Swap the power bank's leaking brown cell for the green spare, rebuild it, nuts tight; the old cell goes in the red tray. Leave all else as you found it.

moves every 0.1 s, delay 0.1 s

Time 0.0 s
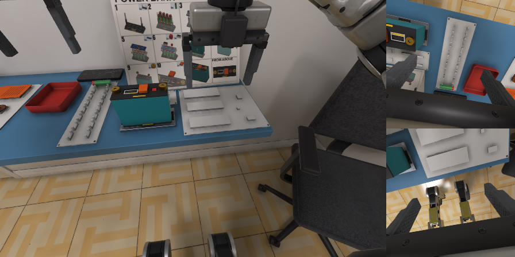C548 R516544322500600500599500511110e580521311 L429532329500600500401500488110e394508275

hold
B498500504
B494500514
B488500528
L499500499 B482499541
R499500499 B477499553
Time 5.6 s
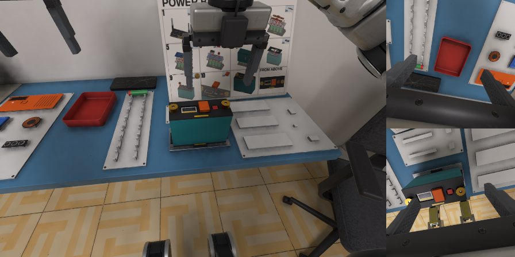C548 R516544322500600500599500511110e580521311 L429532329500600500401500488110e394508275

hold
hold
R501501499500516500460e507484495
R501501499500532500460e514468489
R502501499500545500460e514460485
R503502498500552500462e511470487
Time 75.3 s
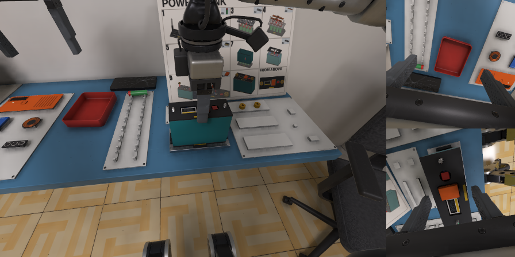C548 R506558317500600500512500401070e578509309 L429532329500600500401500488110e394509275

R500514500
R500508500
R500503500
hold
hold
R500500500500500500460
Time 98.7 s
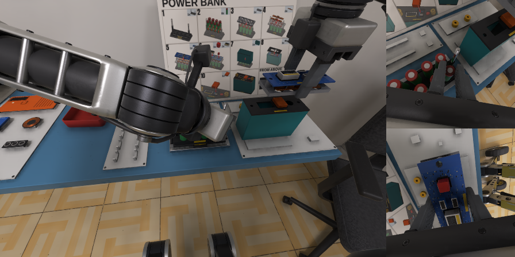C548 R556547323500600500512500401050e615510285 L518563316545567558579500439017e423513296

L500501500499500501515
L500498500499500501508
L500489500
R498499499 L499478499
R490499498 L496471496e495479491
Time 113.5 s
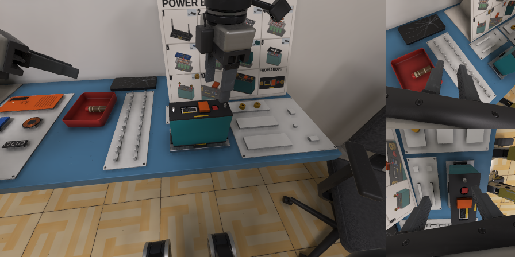C548 R521550329500600500535500406070e589505303 L438541329545568558579500439025e375524240

R545515538500485499500e521513493
R540526534500484499500
R530540525500486499500
R519547515500488500500
R509540507501492500500
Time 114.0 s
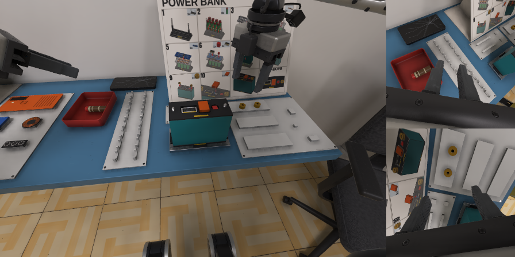C548 R541563346500600499558499419070e598515302 L438541329545568558579500439025e375524240

R503528503501496500500
R500514501500498500500
R499504500500499500500
hold
hold
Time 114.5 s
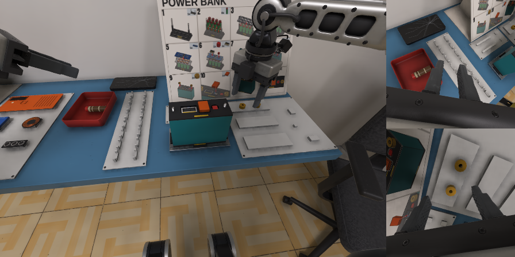C548 R542573347500600500564500423070e598518302 L438541329545568558579500439025e375524240

R500508500500500500460
R499515500500500500460
R499517500500500500460
R500514500
R500509499
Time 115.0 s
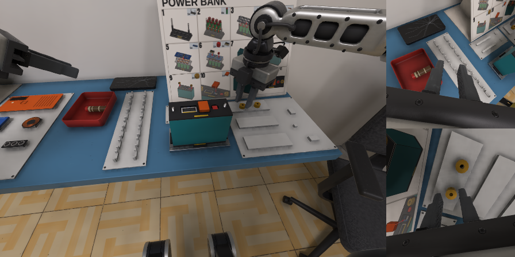C548 R542578347500600500563500423028e598520302 L438541329545568558579500439025e375524240

hold
hold
hold
R500500500500500500472
hold
hold
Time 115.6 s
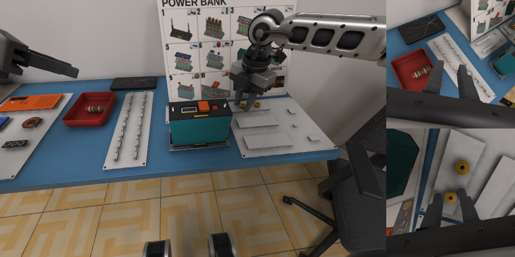C548 R542580347500600500563500423027e599521302 L438541329545568558579500439025e375524240

hold
R500495500
R500487500500498500500
R500474501500492500500
R500460500500484500500e497480498
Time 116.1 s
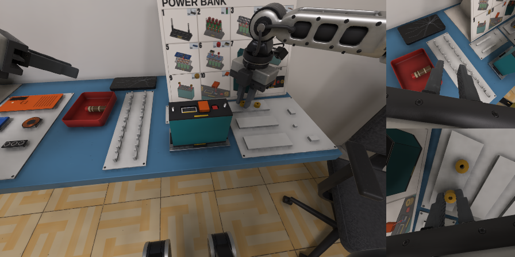C548 R542575347500600500567500426019e598519302 L438541329545568558579500439025e375524240

R497449498500476500500
R492443495500468500500
R481447488500460499500
R467458480500453499500
R457473473500450499500
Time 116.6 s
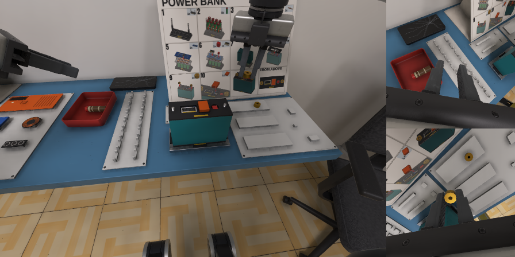C548 R534548342500600501598500481019e593508303 L438541329545568558579500439025e375524240

R451488469499451500500
R448497467499452500500e470494511
R446501467499453500500
R447501467500454500500
R448502467500455501500
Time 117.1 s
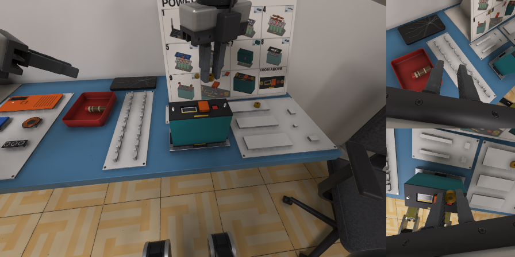C548 R507545324501600500576499565019e575505309 L438541329545568558579500439025e375524240

R456501472500462501500
R468501480500473500500
R482501489500484500500
R493500496500493501500
hold
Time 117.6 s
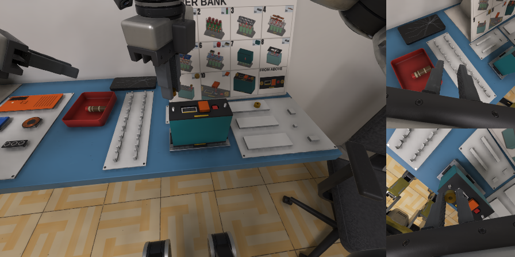C548 R492545315500600500540500591019e562506311 L438541329545568558579500439025e375524240

hold
hold
R501509500500498500500
R502518499500497499500
R501520499499497499500e503507502
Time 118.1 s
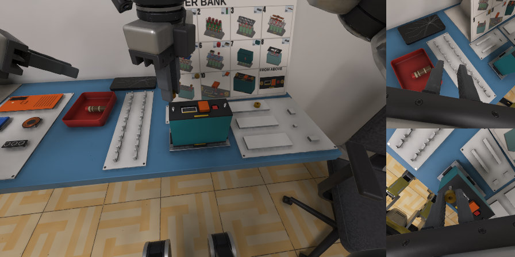C548 R492549315500600500538500592019e563508311 L438541329545568558579500439025e375524240

R500516500
R500512500
R500509500
hold
R500501500
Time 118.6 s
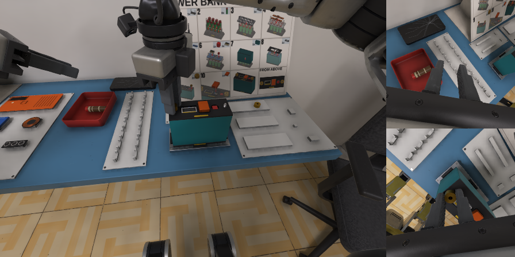C548 R492555315500600500537500593019e563510312 L438541329545568558579500439025e375524240

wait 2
R500501500500524500500
R500501500500549500500
R500501500501560500500
R500501500501560500500e501488496
R499501500500560500500
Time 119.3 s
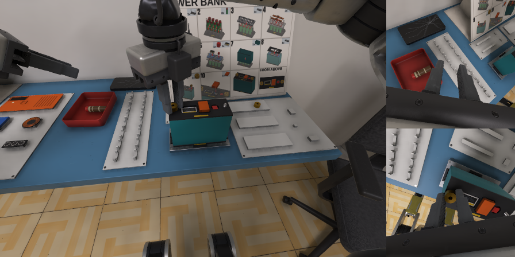C548 R492555315500600500587500549019e564506311 L438541329545568558579500439025e375524240

R499501500500560500500
R499501500501560500500e500487495
R499501500501560500500
R499501500500561500500
R499501500500561500500e499486494
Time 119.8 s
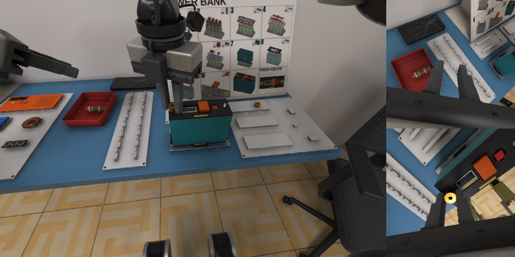C548 R492555315500600500583500444019e563500308 L438541329545568558579500439025e375524240

R499501500500560500500
R500501501500560500500
R500501501500560500500
R500501501501560500500e497484491
R500501501501560500500
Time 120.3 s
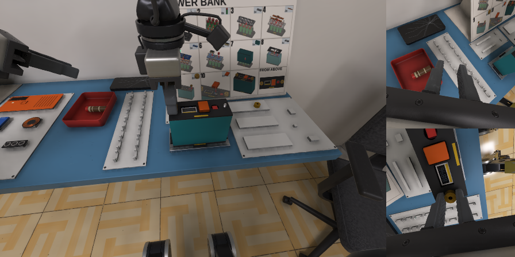C548 R492555315500600500486500401019e563493305 L438541329545568558579500439025e375524240

R500501501501560500500
R500501501501560500500e495483489
R500501501501560500500
R501501501501560500500
R501501500500560500500
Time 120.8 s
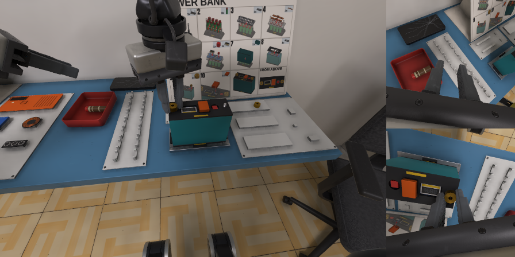C548 R492555315500600500405500469019e560484299 L438541329545568558579500439025e375524240

R501501500500560500500e491482485
R501501500500561499500
R501501500500561499500
R501501500500560500500
R501502499500560499500
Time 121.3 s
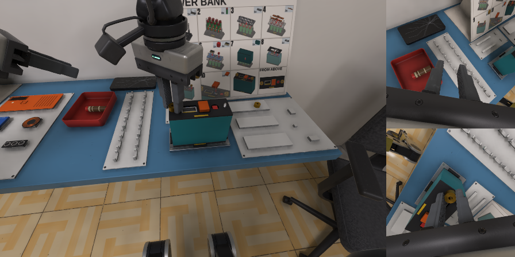C548 R492555315500600500430500572019e556475291 L438541329545568558579500439025e375524240

R501502499500556499500
R501501500500535500500
R501501500500513499500
hold
hold
